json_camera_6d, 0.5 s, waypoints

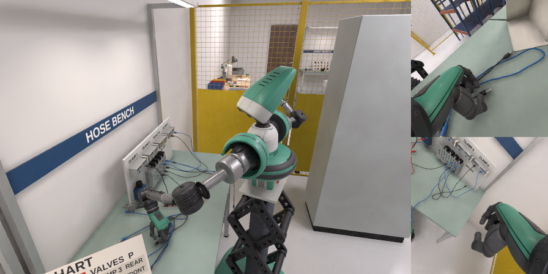R 284 -179 1673, 1 92 40, -100 -3 8, 10, tips 18 29 106, 17 65 108, 7 44 74, -10 41 66, -21 39 59. L -222 483 1075, -11 96 24, -82 -22 52, 6, tips 18 -32 105, 18 -62 107, 6 -43 74, -10 -40 65, -21 -39 59. Base. Camera 886, -1 -92 -40
{"right": {"position": [0.284, -0.179, 1.673], "rotation": [-0.085, 0.396, -0.914, -0.996, -0.028, 0.080], "gripper": 0.010, "thumb": [0.018, 0.029, 0.106], "index": [0.017, 0.065, 0.108], "middle": [0.007, 0.044, 0.074], "ring": [-0.010, 0.041, 0.066], "little": [-0.021, 0.039, 0.059]}, "left": {"position": [-0.222, 0.483, 1.075], "rotation": [-0.559, 0.136, -0.818, -0.822, -0.225, 0.524], "gripper": 0.006, "thumb": [0.018, -0.032, 0.105], "index": [0.018, -0.062, 0.107], "middle": [0.006, -0.043, 0.074], "ring": [-0.010, -0.040, 0.065], "little": [-0.021, -0.039, 0.059]}, "base": [0.000, 0.000, 0.000]}

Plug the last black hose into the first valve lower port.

{"right": {"position": [0.284, -0.179, 1.672], "rotation": [-0.085, 0.397, -0.914, -0.996, -0.029, 0.080], "gripper": 0.011, "thumb": [0.017, 0.029, 0.107], "index": [0.017, 0.065, 0.108], "middle": [0.007, 0.044, 0.074], "ring": [-0.010, 0.041, 0.066], "little": [-0.021, 0.039, 0.058]}, "left": {"position": [-0.223, 0.501, 1.081], "rotation": [-0.561, 0.133, -0.817, -0.819, -0.228, 0.526], "gripper": 0.007, "thumb": [0.018, -0.032, 0.106], "index": [0.017, -0.063, 0.108], "middle": [0.006, -0.043, 0.074], "ring": [-0.010, -0.040, 0.066], "little": [-0.021, -0.039, 0.059]}, "base": [0.000, 0.000, 0.000]}
